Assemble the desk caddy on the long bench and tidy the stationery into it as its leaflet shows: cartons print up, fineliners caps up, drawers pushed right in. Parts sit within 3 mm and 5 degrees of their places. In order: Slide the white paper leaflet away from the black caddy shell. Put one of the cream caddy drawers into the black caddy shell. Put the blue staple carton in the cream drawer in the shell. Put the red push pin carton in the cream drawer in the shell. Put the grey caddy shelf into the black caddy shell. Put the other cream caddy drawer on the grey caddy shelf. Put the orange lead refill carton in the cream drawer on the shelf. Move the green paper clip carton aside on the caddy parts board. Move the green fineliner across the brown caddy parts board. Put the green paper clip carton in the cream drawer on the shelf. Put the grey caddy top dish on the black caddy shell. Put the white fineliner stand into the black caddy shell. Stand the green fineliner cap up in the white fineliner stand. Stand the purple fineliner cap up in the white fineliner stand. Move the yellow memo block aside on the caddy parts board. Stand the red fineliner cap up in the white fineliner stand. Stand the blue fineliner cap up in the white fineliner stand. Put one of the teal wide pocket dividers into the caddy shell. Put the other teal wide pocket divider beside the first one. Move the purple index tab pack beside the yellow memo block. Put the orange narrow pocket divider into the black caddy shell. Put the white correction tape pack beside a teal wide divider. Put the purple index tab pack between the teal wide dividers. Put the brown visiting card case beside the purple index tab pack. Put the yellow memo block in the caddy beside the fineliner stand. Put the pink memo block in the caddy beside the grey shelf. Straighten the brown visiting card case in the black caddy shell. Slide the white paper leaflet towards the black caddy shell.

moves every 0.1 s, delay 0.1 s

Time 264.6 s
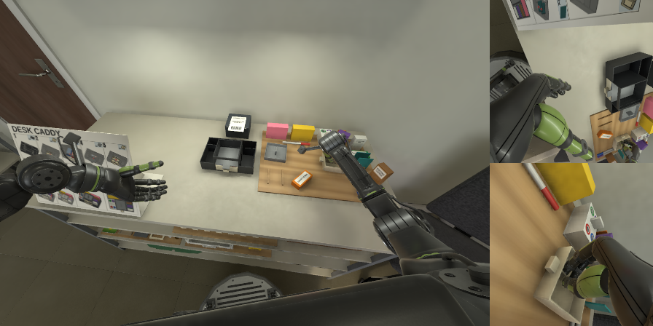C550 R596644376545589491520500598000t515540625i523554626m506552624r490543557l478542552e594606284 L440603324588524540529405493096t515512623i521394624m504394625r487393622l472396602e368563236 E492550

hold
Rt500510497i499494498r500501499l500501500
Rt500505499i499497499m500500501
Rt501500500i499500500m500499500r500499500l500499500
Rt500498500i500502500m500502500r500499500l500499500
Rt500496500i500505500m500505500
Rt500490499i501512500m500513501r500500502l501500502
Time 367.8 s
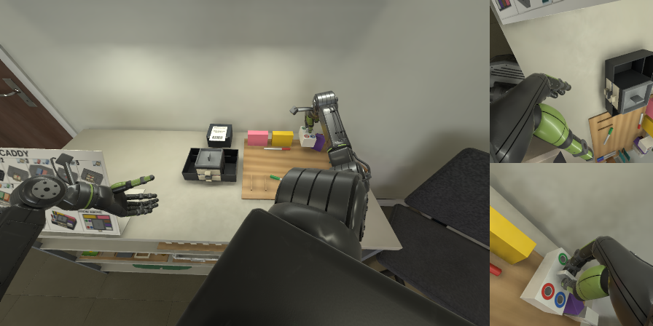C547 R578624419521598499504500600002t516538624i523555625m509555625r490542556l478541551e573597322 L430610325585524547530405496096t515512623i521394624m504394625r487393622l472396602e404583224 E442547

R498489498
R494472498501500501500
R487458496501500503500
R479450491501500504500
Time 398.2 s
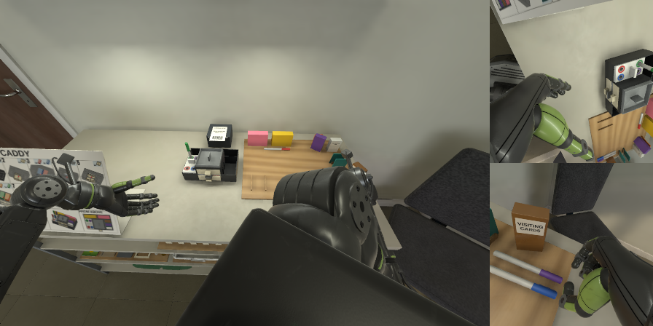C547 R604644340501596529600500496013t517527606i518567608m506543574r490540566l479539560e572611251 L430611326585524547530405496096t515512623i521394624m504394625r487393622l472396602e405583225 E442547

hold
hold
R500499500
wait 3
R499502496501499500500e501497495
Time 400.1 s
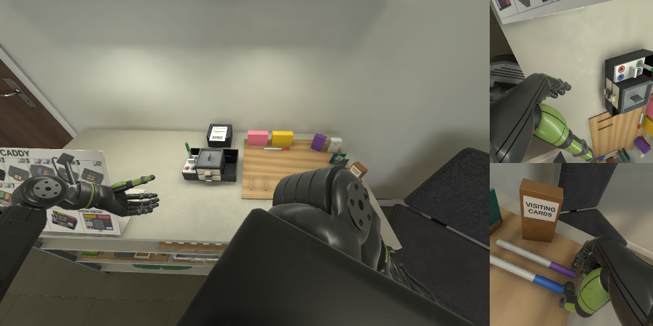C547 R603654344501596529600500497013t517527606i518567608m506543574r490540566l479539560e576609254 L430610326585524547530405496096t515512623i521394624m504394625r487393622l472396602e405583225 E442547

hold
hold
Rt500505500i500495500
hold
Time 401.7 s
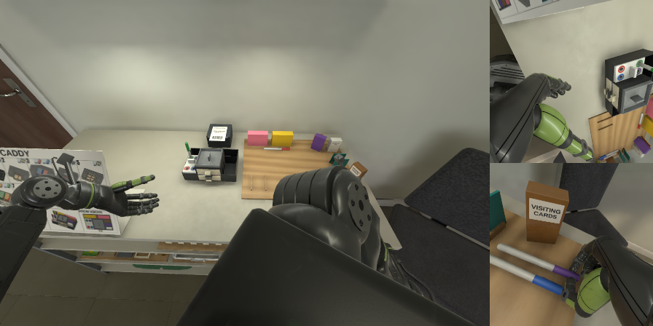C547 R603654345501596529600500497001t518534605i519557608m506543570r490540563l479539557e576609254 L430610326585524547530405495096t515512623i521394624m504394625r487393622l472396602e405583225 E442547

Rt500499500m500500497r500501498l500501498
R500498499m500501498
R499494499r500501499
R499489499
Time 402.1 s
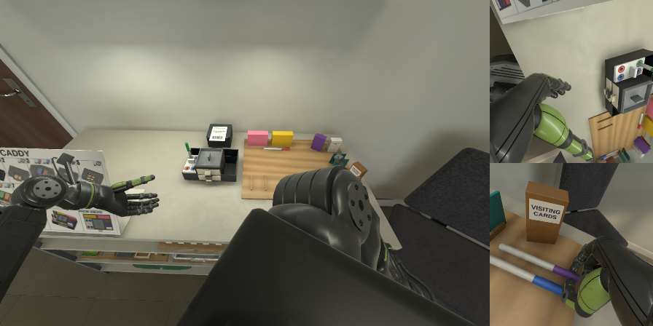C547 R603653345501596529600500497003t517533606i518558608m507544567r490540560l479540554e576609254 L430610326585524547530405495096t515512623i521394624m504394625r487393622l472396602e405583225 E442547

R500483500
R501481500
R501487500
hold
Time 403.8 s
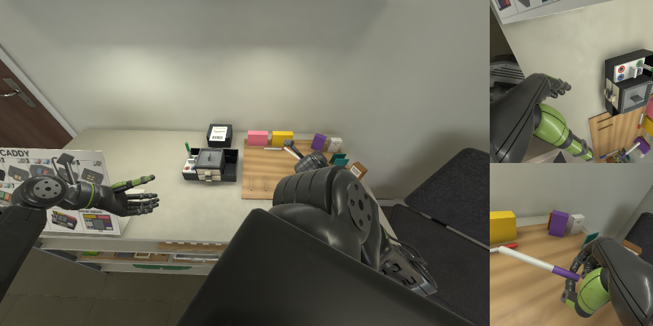C547 R561632371496591542578477558003t517533606i518558608m507544567r490541559l479540554e582608270 L430610326585524547530405496096t515512623i521394624m504394625r487393622l472396602e405583225 E442547

R453485520508483484500e496504534
R455485516508485483500e495502535
R458485512507487482500e493501535
R461485506506489481500e491501534
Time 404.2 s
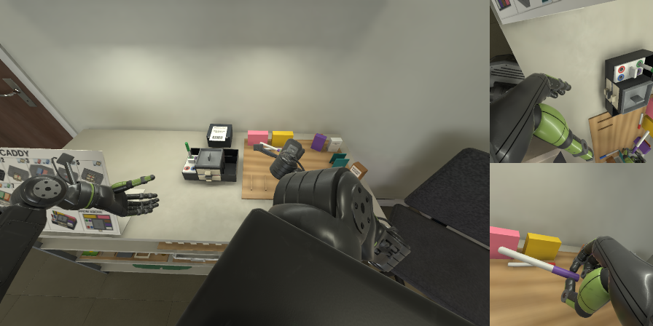C547 R538625381508584554549450572003t517533606i518558608m507544567r490541559l479540554e579610289 L430610326585524547530405496096t515512623i521394624m504394625r487393622l472396602e405583225 E442547

R463485501506491479500e489501532
R465486498507493478500e485502531
R465488497506495478500e482503532
R465488497504496478500
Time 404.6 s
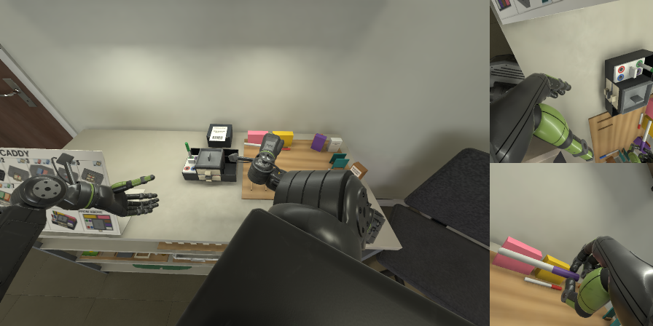C547 R524619383524575562523433571003t517533606i518558608m507544567r490541559l479540554e575610300 L430610326585524547530405496096t515512623i521394624m504394625r487393622l472396602e405583225 E442547

R465486499503498477500
R465485502502500476500
R465484505500501476500e457514519
R466485505498502477500e452519507
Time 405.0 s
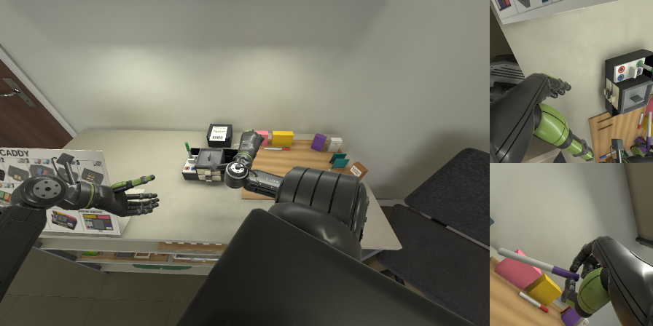C547 R510614383547559566496427568003t517533606i518558608m507544567r490541559l479540554e562613314 L430610326585524547530405496096t515512623i521394624m504394625r487393622l472396602e405583225 E442547

R466486504497503477500t500501499l500501499e451515506
R463483504495504477500e446512506
R458481505493503478500e442506509
R453480505489502479500e441497514
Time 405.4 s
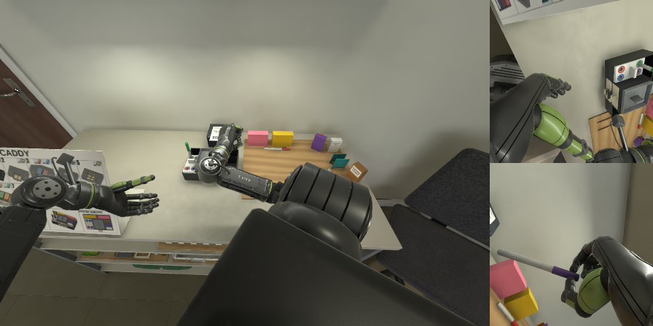C547 R495606386568541560475436572003t517534606i518558608m507544567r490541559l478541554e539620318 L430610326585524547530405496096t515512623i521394624m504394625r487393622l472396602e405583225 E442547

R449479504486502481500i500497499e434493509
R446480504484502483500i501496498m500500499r500501499e429489502
R445483504482500485500t501502499i501495498m500500498l500500499e432482502
R446488502480497488500t500503499m500500497r500501498l500500498
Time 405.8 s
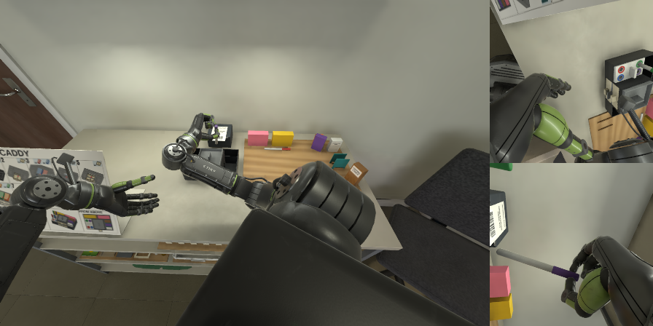C547 R473598388581530550462461584002t517534605i518558608m507544566r490542559l478541553e511617321 L431611326585524547530405496096t515512623i521394624m504394625r487393622l472396602e405583224 E442547

R450496500480496492500i501495497r500501498
R462510499484496495500t500503499i501494497m500501498l500501499
R474523498489497498500t500505498i501492496e480489496
R488529498494499500500e494498497
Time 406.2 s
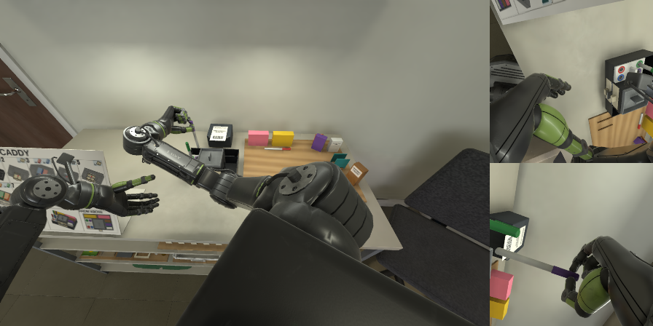C547 R450598389584532544455494589002t518534605i518557608m507545563r490543557l478542551e487607321 L431610326585524547530405496096t515512623i521394624m504394625r487393622l472396602e406582225 E442547

R497525498498499500500e501503497
R501515498t500504499i501493496r500500499l501500499
Rt500502500i501495497l501500500
Rt500501500i501496497m500499502r500500501l501499501
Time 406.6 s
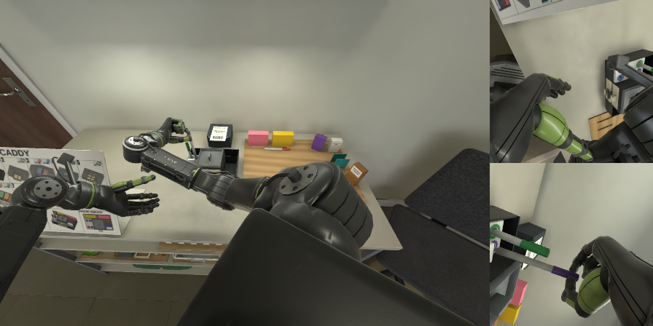C547 R448607389584533544454497589002t517534605i518557609m507545563r490543556l478542551e488608319 L431610326585524547530405496096t515512623i521394624m504394625r487393622l472396602e406583224 E442547

Rm500499503r500499502
Rr500499502l501499502
R501499499m500500502r500499502
hold
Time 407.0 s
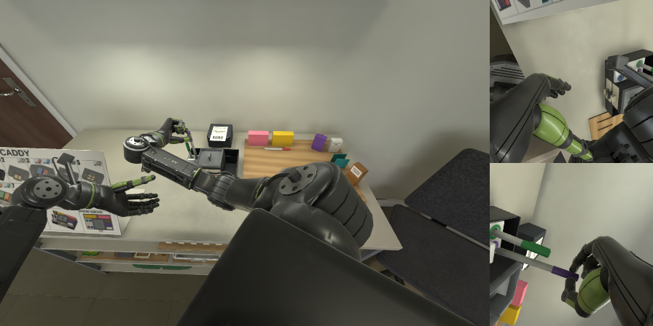C547 R448607389583533544454497589002t517534606i518557608m507544565r490542558l479541552e488608320 L431611326585524547530405496096t515512623i521394624m504394625r487393622l472396602e406583225 E442547

hold
R501498498
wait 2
R503502498502500501500 L497498493501499499500
R505505498504500502500 L494497488502499499500
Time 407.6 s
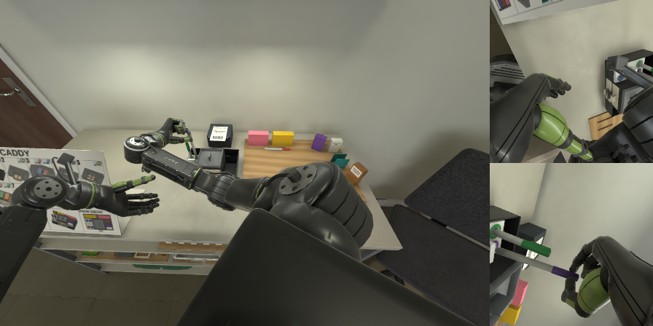C547 R448608389583533544454497589002t517534606i518557608m507544566r490542559l479541553e488608319 L431610325585524547530405495096t515512623i521394624m504394625r487393622l472396602e406583225 E442547

R503503498 L493497486503499499500
R501500498502500500500 L493498486503498499500
L494498488502498499500
L496498490502499499500
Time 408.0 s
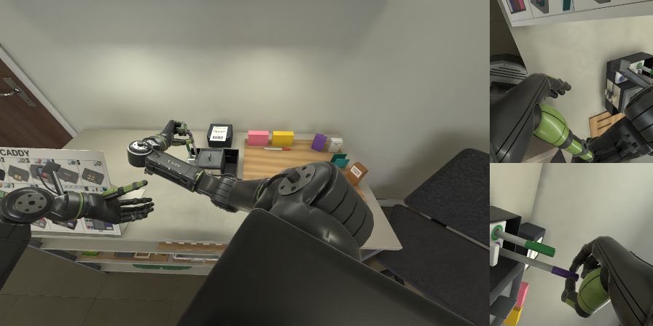C547 R449609389583532546454493589002t517534606i518557608m507544566r490542559l479541553e490610319 L428610320584521551528404493096t515512623i521394624m504394625r487393622l472396602e403585218 E442547

L498498494
hold
hold
hold
R500499499 L501499499
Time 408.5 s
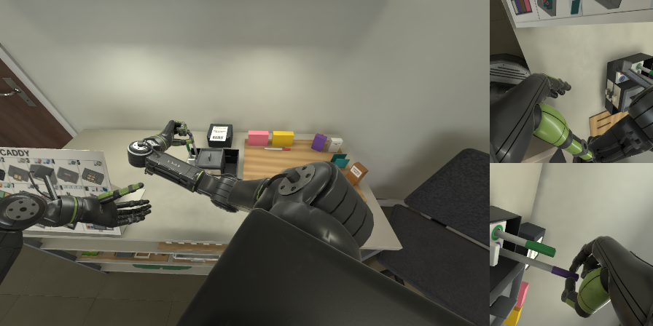C547 R449609389583532546454493589002t517534606i518557608m507544566r490542559l479541553e490610319 L427609319584520551528404492096t515512623i521394624m504394625r487393622l472396602e402586215 E442547

R500499500
R500500499
R501500499
R501501498
R501502498
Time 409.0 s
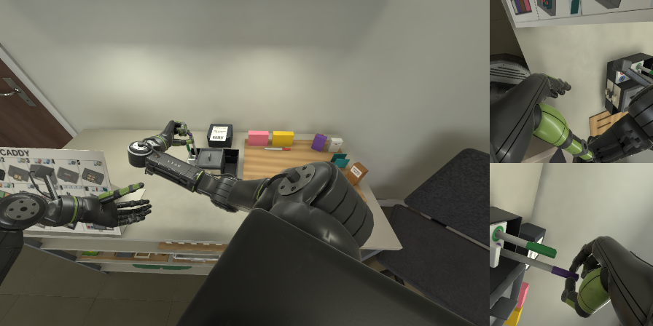C547 R449610389583532546454493589002t517534606i518557608m507544566r490542559l479541553e490610319 L427609319584520551528404492096t515512623i521394624m504394625r487393622l472396602e402586215 E442547

R501503498
R501503498
R501502498
R500501499
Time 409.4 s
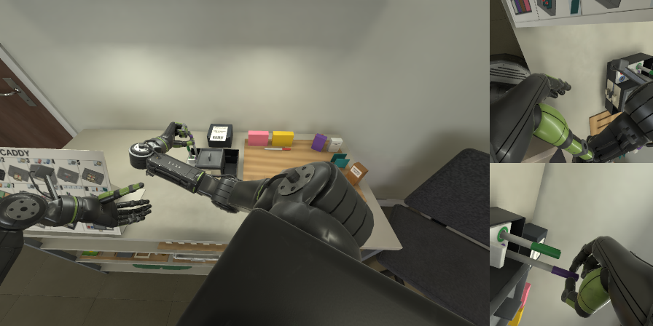C547 R450612389583532546454493589002t517534606i518557608m507544566r490542559l479541553e490610319 L427609319584520551528404492096t515512623i521394624m504394625r487393622l472396602e402586215 E442547

R500500499
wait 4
R501498498
hold
hold
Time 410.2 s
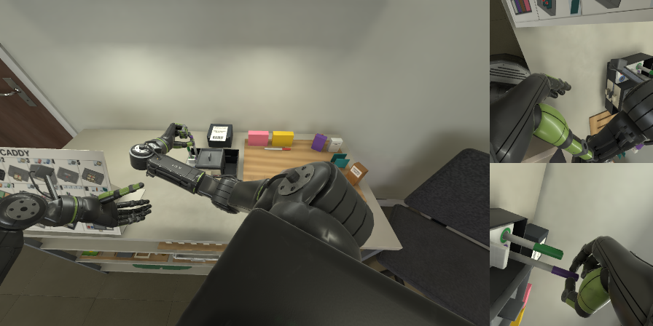C547 R450612389583532546454493589002t517534606i518557608m507544566r490542559l479541553e490611318 L427609319584520551528404492096t515512623i521394624m504394625r487393622l472396602e402586215 E442547

hold
R500505499
R500512499
R500516499501500499500
R500515499
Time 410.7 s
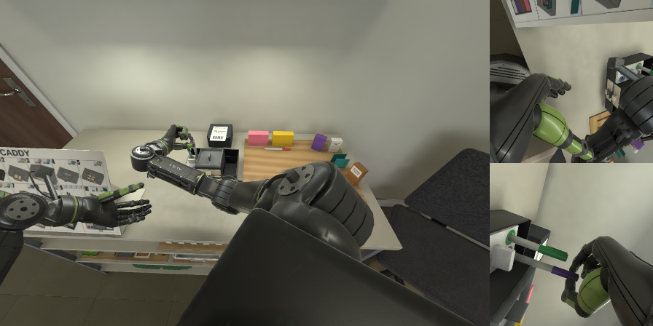C547 R449615389583532546454493589002t517534606i518557608m507544566r490542559l479541553e491611318 L427609319584520551528404492096t515512623i521394624m504394625r487393622l472396602e402586215 E442547

R501509499
hold
hold
hold
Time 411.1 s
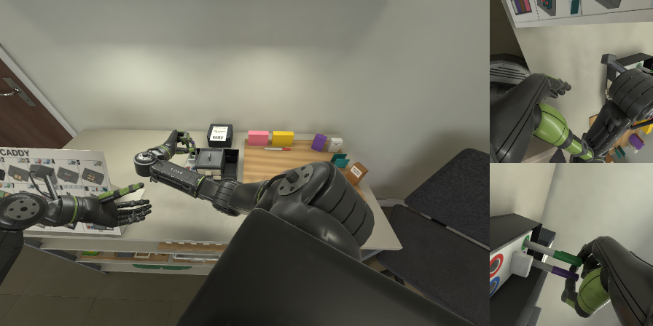C547 R450620389583531546454492589002t517534606i518557608m507544566r490542559l479541553e491612317 L427609319584520551528404492096t515512623i521394624m504394625r487393622l472396602e402586215 E442547

Rt500501500i500497499
Rt500500501i500499500
Rt500498500i500502500
Rt500495501i500504499
Rt500495500i500505500
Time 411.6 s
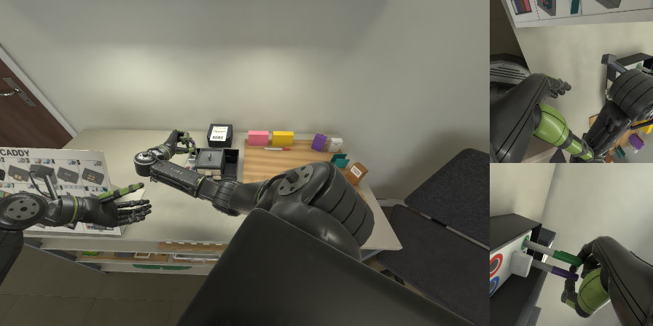C547 R450620389583531546454492589004t517532607i518559609m507544566r490542559l479541553e491612317 L427609319584520551528404492096t515512623i521394624m504394625r487393622l472396602e402586215 E442547

Rt500498500i499505500m500500502r500500501l500500501
Rm500499504r500500502l500498502
Rm500499505l501498503
Rm500499505r500500502l501498503
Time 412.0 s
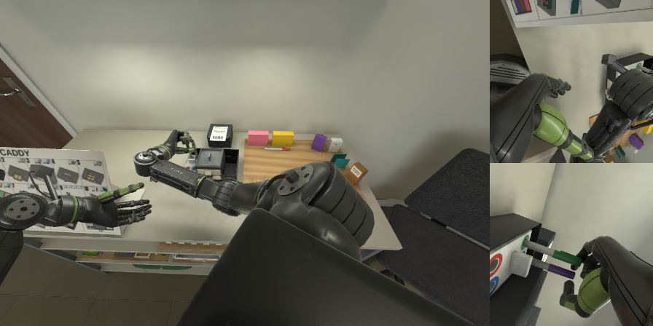C547 R450620389583531546454492589010t517529607i517564608m507544569r490542560l479539555e491612317 L427609319584520551528404492096t515512623i521394624m504394625r487393622l472396602e402586215 E442547

Rr500500502l500500502
Ri500500499m500500502r500500502l500500502
Rr500500502
Rr500500502l500500502
R499493498m500500501
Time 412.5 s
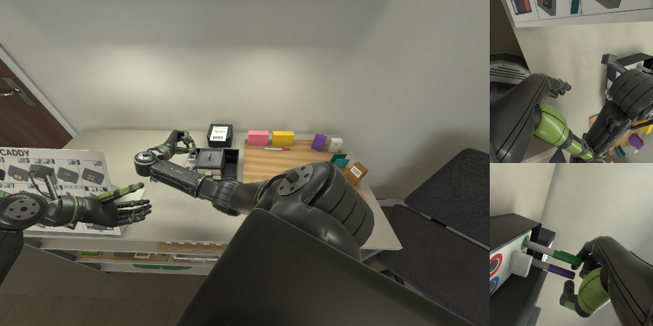C547 R450620389583531546454492589009t517530607i518564608m507543573r490541564l479539558e491612317 L427609319584520551528404492096t515512623i521394624m504394625r487393622l472396602e402586215 E442547

R496483497r500499501
R494476496r500499501
R494472495
R495477495r500499501
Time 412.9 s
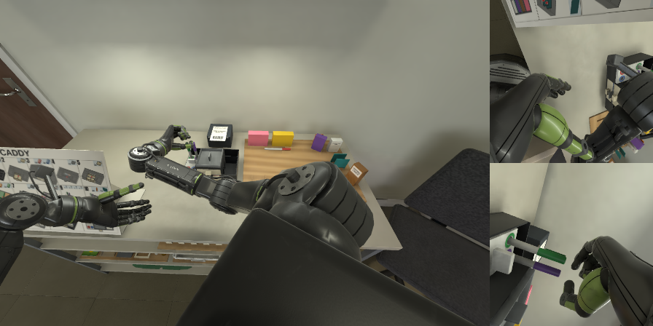C547 R448613388583531546454492589009t517530607i518564608m507543574r490541565l478539559e489610318 L427609319584520551528404492096t515512623i521394624m504394625r487393622l472396602e402586215 E442547

R498489497r500500501
hold
hold
hold
Rt500497504i500503505m499500504
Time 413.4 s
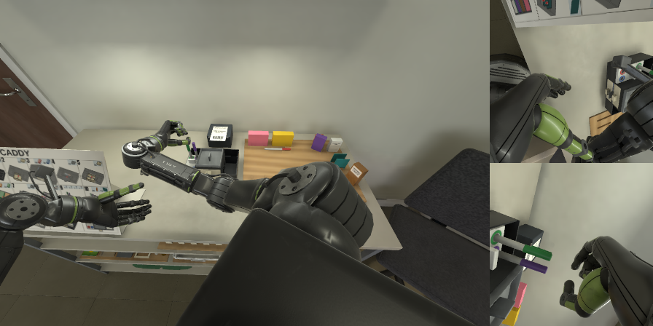C547 R447608387583531546454492589009t517530607i518564608m507543574r490540566l478539559e487609318 L427609319584520551528404492096t515512623i521394624m504394625r487393622l472396602e402586215 E442547

Rt500487514i500516516m498506523
Rt502472517i502530517m498528543
Rt500468512i506535509m501552544
Rt499473503m504554527
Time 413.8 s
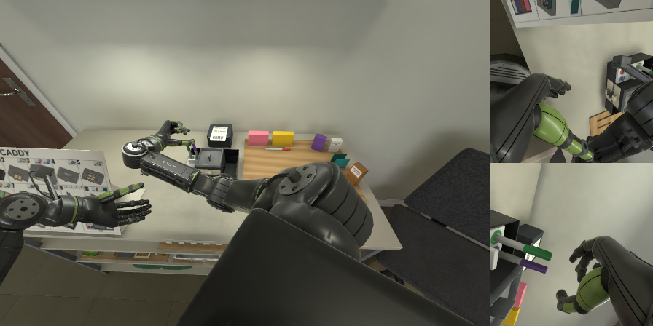C547 R447608387583531546454492589048t518510623i520591625m506555609r490540566l478539559e487609318 L427609319584520551528404492096t515512623i521394624m504394625r487393622l472396602e402586215 E442547

Rt497485499m500536508
Rt497492499i501503500m500518501
Ri501501500m499508500
hold
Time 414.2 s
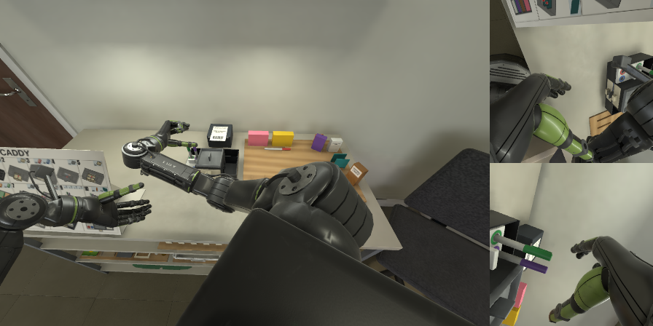C547 R447609387583531546454492589096t515488623i523606624m506604626r490540566l478539559e487609318 L427609319584520551528404492096t515512623i521394624m504394625r487393622l472396602e402586215 E442547

R502498499500501501500t500510501i500495501m500495499
R512499502502501506500t500516501i500488501m500489500
R523499506506502512500t500515501i500487501m500488500
R534498512509503518500t500512500i500489500m500488500
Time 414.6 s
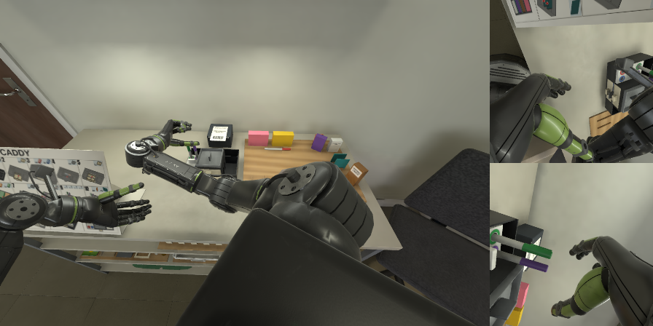C547 R452609389581537546457485589078t515502624i524594626m506596625r490540566l478539559e492611319 L427609319584520551528404492096t515512623i521394624m504394625r487393622l472396602e402586215 E442547

R539497518512502523500t500513500i500489500m500488500
R539497526514501525500t500507500i500490500m500488500
R538496532514501524500t500506500i500490500m500490500
R541494538510501521500t500503500i500496500m500495500
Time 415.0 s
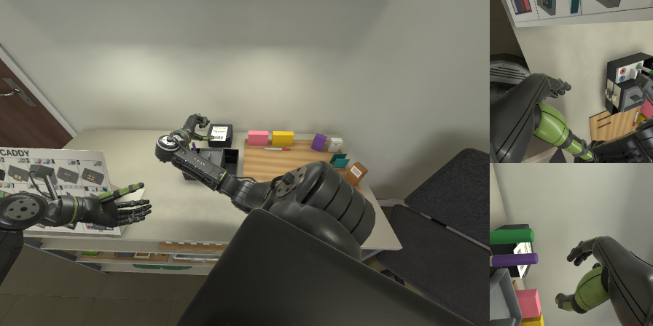C547 R465609399567553552468458585056t515512624i524583626m506583625r490540566l478539559e504616320 L427609319584520551528404492096t515512623i521394624m504394625r487393622l472396602e402586215 E442547

R544493542506500518500t500502500i500499500m500499500e535497514
R547493543501499516500t501514498i500494499m500494499r500500498l500501499e534494516
R549495541498498513500t500504500i500497500m500497500r500500499l501500500e532492514
R553496537497498512500t501513498i499492499m500492499r500500498l501501498e533492511
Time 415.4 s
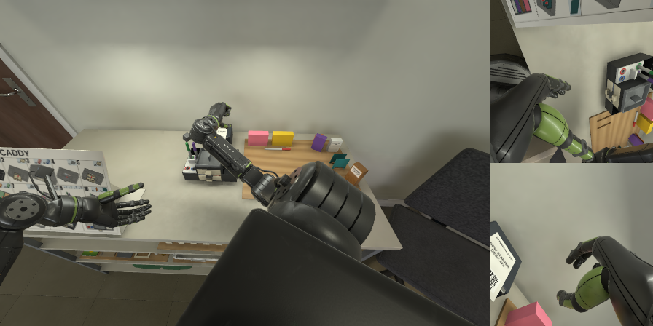C547 R485607418551566555481446582042t515521624i524577625m506577625r490540565l478539559e520615326 L426609319584520551528404492096t515512623i521394624m504394625r487393622l472396602e402586215 E442547

R557496532496499512500t499493501i500502500m500502500r500500501l500500501e535492508
R560500525495499512500l500500501
R562505518492499512500
R561510505486500513500
